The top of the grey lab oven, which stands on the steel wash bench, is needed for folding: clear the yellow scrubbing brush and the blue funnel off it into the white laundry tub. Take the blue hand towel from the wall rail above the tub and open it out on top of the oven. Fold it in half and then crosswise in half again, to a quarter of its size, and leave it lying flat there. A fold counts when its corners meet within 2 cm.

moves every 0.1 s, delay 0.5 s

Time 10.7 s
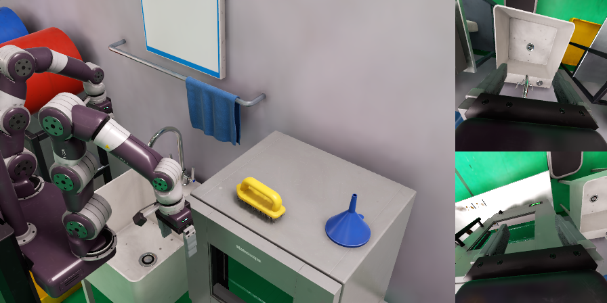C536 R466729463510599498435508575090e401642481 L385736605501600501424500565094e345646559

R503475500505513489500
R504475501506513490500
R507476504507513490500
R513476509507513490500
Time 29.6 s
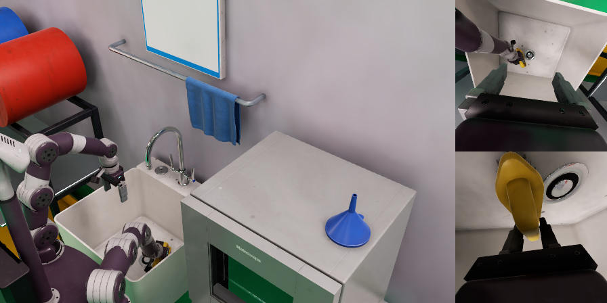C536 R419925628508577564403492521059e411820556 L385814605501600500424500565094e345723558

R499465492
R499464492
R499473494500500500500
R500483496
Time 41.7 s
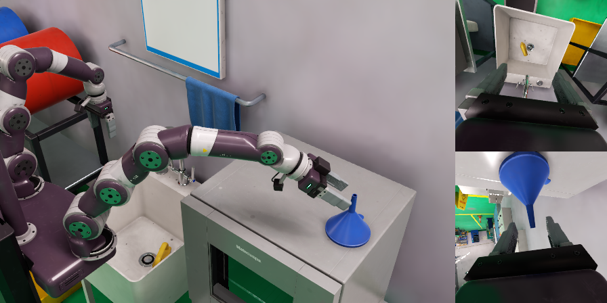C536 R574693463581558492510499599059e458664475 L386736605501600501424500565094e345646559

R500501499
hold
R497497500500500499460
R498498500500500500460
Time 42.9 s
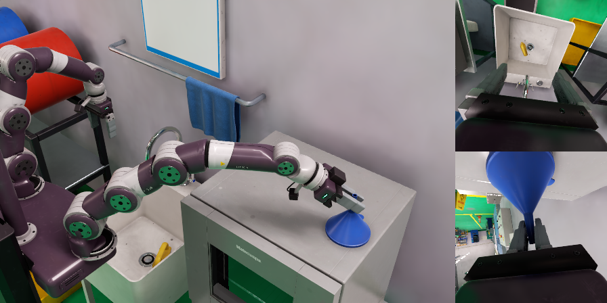C536 R581698463582557492510499599018e465672474 L385736605501600501424500565094e345645559

R485470501
R486474501499500499500
R490482500499500499500
R495491500
hold
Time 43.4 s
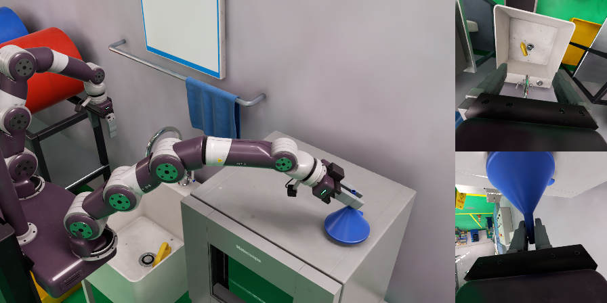C536 R579692463583556492510499599018e462668475 L386736605500600501424500565094e345645559

hold
hold
hold
hold
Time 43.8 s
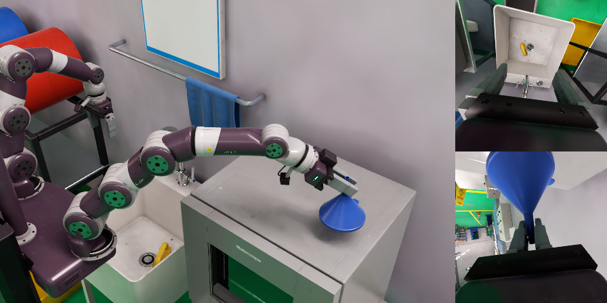C536 R575684463583555492510500599018e459665475 L385736605501600501424500565094e345646559

R496498500
R496497500
hold
hold
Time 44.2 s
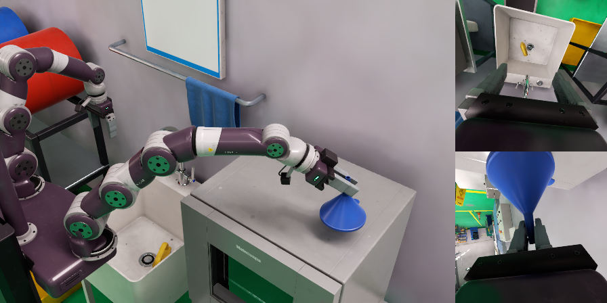C536 R575684463583555492510500599018e459665475 L385736605500600501424500565094e345645559

hold
R490498510500499500500
R482498522500497500500
R473498533500494500500
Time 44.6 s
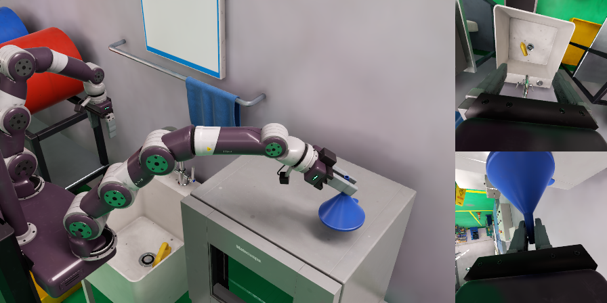C536 R575684463583555492510500599018e459665475 L385736605501600501424500565094e345645559

R468498541501493500500
R466498545501492501500
R467499545500491502500
R467500545500491502500
R467500545500490501500
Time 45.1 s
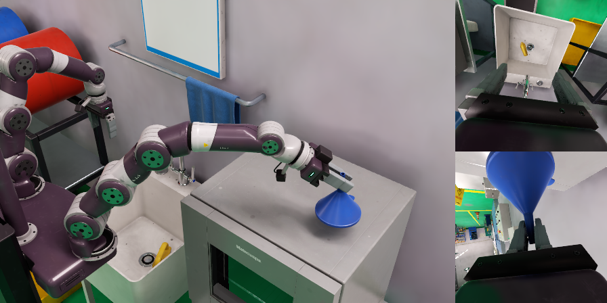C536 R571684470584554494507500600018e451658478 L386736605500600501424500565094e345645559

R467499546500489501500
R466498546500490501500
R466498547500489501500
R466499547500488501500
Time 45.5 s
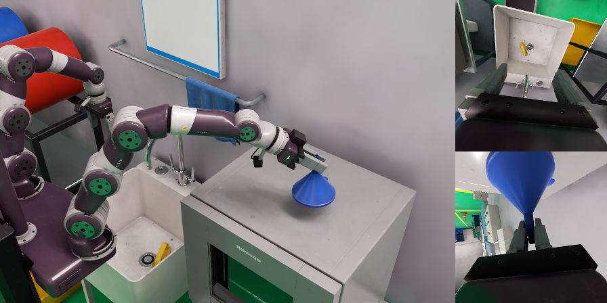C536 R557684489584555504495500600018e438650483 L385736605500600501424500565094e345646559

R466499547500488501500
R466499547500488501500
R466499547501488501500
R466498547501488501500
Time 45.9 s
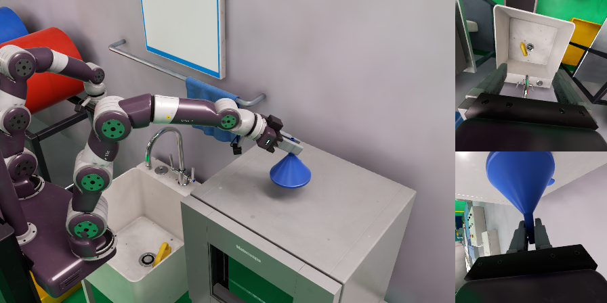C536 R543684510582555516480500598018e427646486 L385736605500600501424500565094e345645559

R465499546500487501500
R465499546500487501500
R465500546500487501500
R464503546500487500500
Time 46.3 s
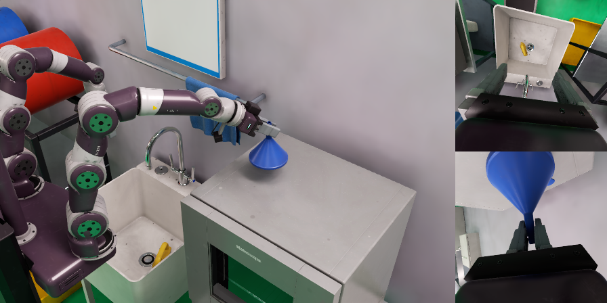C536 R529684531578556530464501593018e420644488 L385736605500600501424500565094e345646559

R463507545500487500500
R462510543500487501500
R461513540500487501500
R461518538500487501500
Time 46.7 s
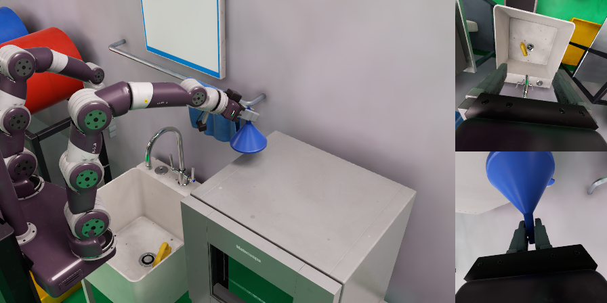C536 R515684551571556543448500585018e416644489 L385736605500600501424500565094e345646559

R461523535500488501500
R461526533501488500500
R461530529500489500500
R462531526500490500500
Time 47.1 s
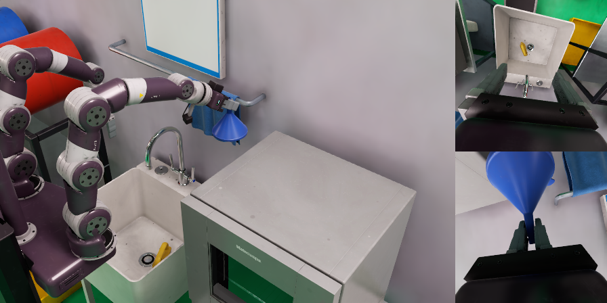C536 R500688570561557555433501574018e414644492 L385736605500600501424500565094e345646559

R468528520500492501500
R475524514500494501500
R478521511500494500500e499511507 Le500499500
R477523511500494500500e497521504 Le500499500
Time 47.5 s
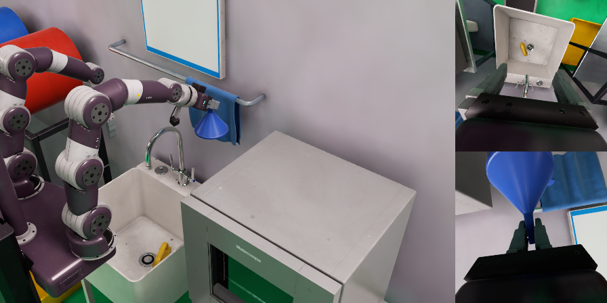C536 R484699585551557565421500561018e414645496 L385736605501600501424500565094e345645559

R473528513500494500500e495530503 Le500499500
R469533514500493500500e495534503 Le501499501
R466536515500492500500e495536504 Le501499501
R466537516500492501500e496531507 Le502500501
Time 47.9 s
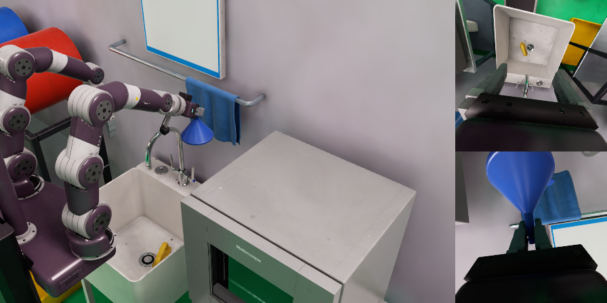C536 R472710593543557570415500552018e414648500 L385736605501600501424500565094e345645558

R473528511500494501500e498516509
R483517506e499505507
R488511503500498499500e500502506
R489510502500498499500e500502505
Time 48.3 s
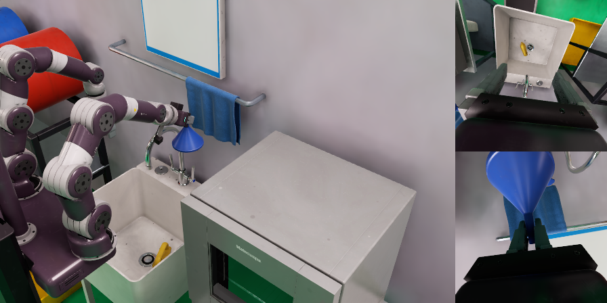C536 R461724600536557574410500544018e412662502 L385736605501600501424500565094e345645559

R490509502500498500500e500502506
R490510502500498500500e500501507 Le500500501
R490510503500498500500e500502507
R484517503500497500500e500502512 Le500502500
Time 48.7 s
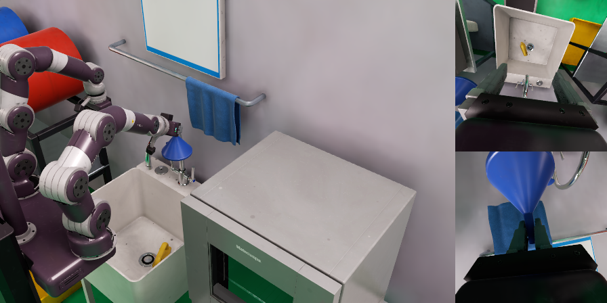C536 R452735604530557576407500537018e412667505 L385736605501600500424500565094e345645559

R474530504501494500500e500504520 Le500501499
R467539503501493500500e498511522
R464541500500493500500 L499499499
R465542496500492500500
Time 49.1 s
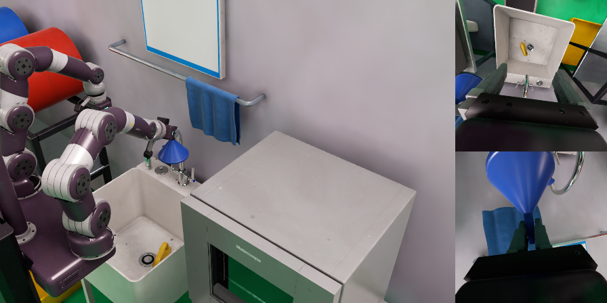C536 R448739606528557577406500534018e412668508 L385736605501600501424500565094e345645559

R465542492500492500500
R466542488500493500500
R467542484500493500500
R467542485500492501500
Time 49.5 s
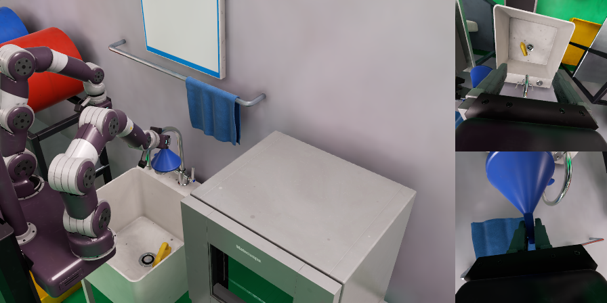C536 R437753608522557579404500527018e411672516 L385736605501600501424500565094e345645559

R467543489500492501500
R466543496500492500500
R466541504500492500500
R467539514500492500500
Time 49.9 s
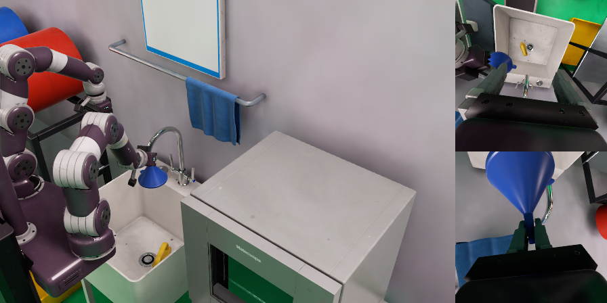C536 R422772605514557581401501516018e408682523 L385736605501600501424500565094e345645559

R469535523500492500500
R472530531500493501500
R476525537500495501500
R478521541500496500500
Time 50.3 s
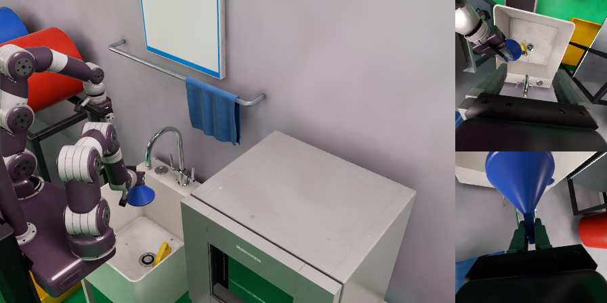C536 R407791603504557582400501505018e403696531 L385736605501600501424500565094e345645559

R480519543500497500500
R481518543500497500500
R482517542500497500500
R485514535
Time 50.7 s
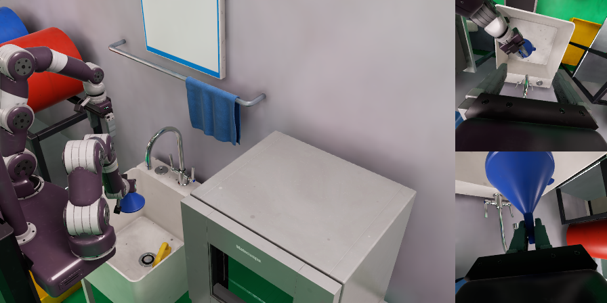C536 R395807615496557582400500494018e398713540 L385736605501600501424500565094e345645559

R489509525500498500500
R494504514
hold
R500497500
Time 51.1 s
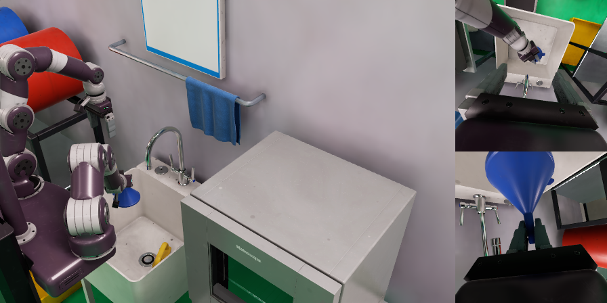C536 R386816635492557581401501490018e395730548 L385736605501600501424500565094e345645559

hold
hold
R501499499
hold
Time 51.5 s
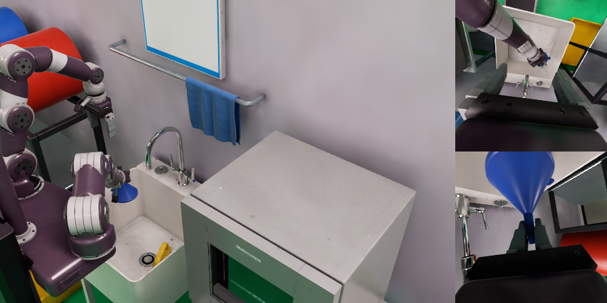C536 R382821645490558581401501487018e393738550 L385736606501600501424500565094e345645558

R500501499 L500501498
R500504498e500506500 L500504498e500505501
R500507498e500509500 L500508498e500510500
R500511498e500513500 L500511498e500514500
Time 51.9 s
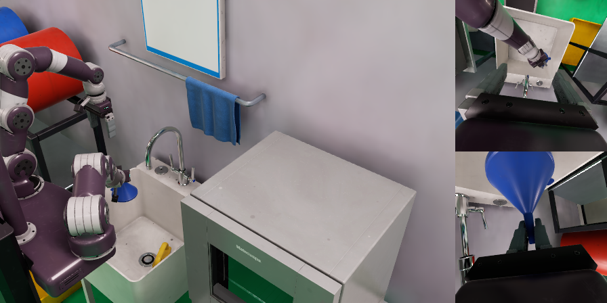C536 R382820645490558581401501487018e394738550 L385736605501600500424500565094e345645559

R500514499e500516500 L500514498e500516500
R500517499e500519500 L501517498e500519500
R501520499e500522500 L501521498e501521501
R501523498e500525500 L500524498e501521502
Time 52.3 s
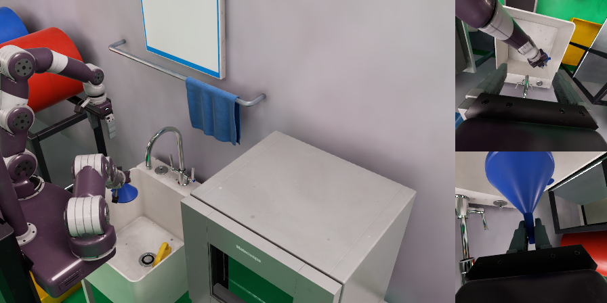C536 R382823645490558581401501488018e393740550 L385739605501600500424500565094e345647559

R500523498e500525500 L500523498e501521502
R500521498e500523500 L500521498e501521501
R500520499e500522500 L500521498e501521501
R500519499e500521501 L500520498e501521501
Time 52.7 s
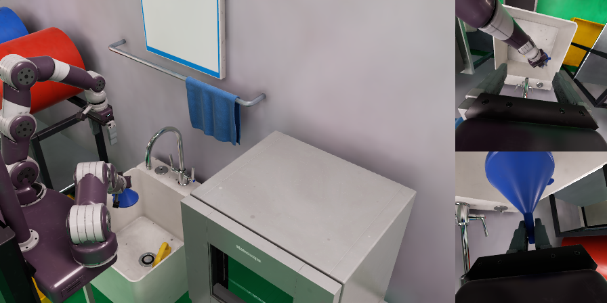C536 R382831645490558581401501488018e394748550 L385747605501600500424500565094e345655559

R500519498e500521500 L500519499e500521501
R500519498e500521500 L500519499e500521501
R500518499e500520501 L500518498e500520500
R500519499e500521501 L501519498e501520500
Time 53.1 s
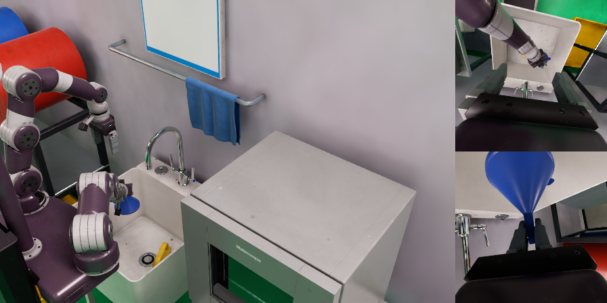C536 R382841645490558581401501488018e394759550 L385757605501600500424500565094e346665559

R500519499e500521500 L501519498e501520501
R500518499e500520500 L500518498e500520500
R500519498e500521500 L500520498e500521500
R500519498e500521500 L500520498e500521500
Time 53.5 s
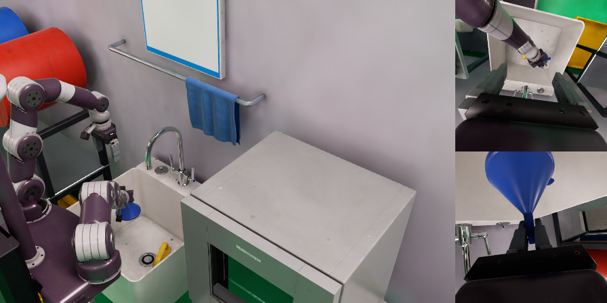C536 R382850645490558581401501488018e394768550 L385766605501600500424500565094e346674559

R500520499e500522500 L500520498e501521501
R501520499e500521501 L500519499e500520501
R501518499e500519500 L500519499e500520501
R500517498e500519500 L500518498e500520500
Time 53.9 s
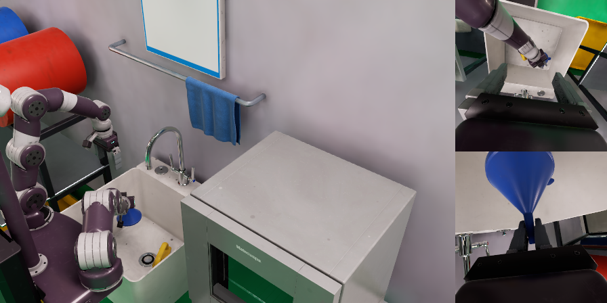C536 R382860645490558581401501488018e394777550 L385775605501600500424500565094e346683559

R500517498e500519500 L500518498e500520500
R500519499e500521500 L500519498e501520501
R500519499e500522500 L500519498e501520501
R500518499e500519500 L501518499e500520500
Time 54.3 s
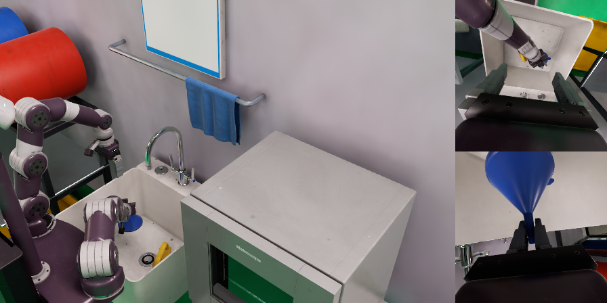C536 R382869645490558581401501488018e394786550 L385784605501600500424500565094e346692559

R500519499e500520501 L501519499e500521500
R500519499e500521500 L500520498e500521500
R500519499e500521500 L500520498e500521500
R500520499e500522500 L500520498e500521501
